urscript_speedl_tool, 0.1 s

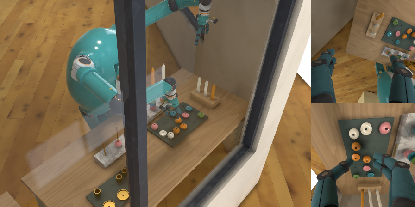R 104 1287 1355, 11 99 11, -73 0 68, 48, tips 0 -33 146, 12 32 147, -12 32 147. L 277 1037 1753, 0 100 0, -44 0 -90, 126, tips 0 75 145, 12 -74 147, -12 -74 147. Base. Camera 1432, 1 67 75, 100 -1 0

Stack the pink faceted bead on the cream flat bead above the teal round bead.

speedl(in_tool([-0.165, 0.017, 0.065, 0.06, -0.02, 0.15]), a=5) # right
rq_move(157) # right
set_thumb([0.000, 0.000, 0.000]) # right
set_index([0.000, 0.000, 0.000]) # right
set_middle([0.000, 0.000, 0.000]) # right
speedl(in_tool([0.000, 0.000, 0.000, 0.00, 0.00, 0.00]), a=5) # left
rq_move(0) # left
set_thumb([0.000, 0.000, 0.000]) # left
set_index([0.000, 0.000, 0.000]) # left
set_middle([0.000, 0.000, 0.000]) # left
set_base([0.000, 0.000, 0.00])
